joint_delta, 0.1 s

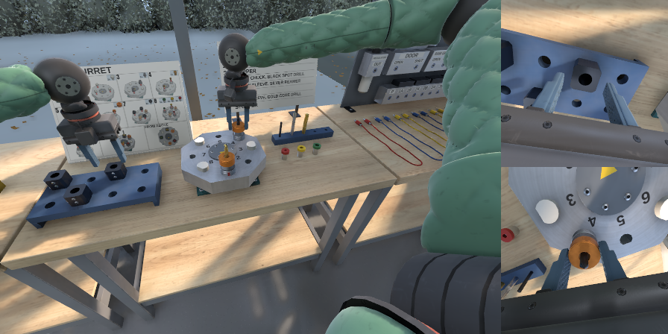R joints 123 51 -120 115 -73 78 78, 692 -245 123, 0 0 -100, 35 94 0, 40. L joints 98 44 -91 114 97 -92 61, 699 135 102, 0 0 -100, -16 -99 0, 58. Torso joints 489. Base. Camera 139 -35 456, 69 -31 -66, -41 -91 0

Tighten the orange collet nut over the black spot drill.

R511495486499506496617490 B500500500
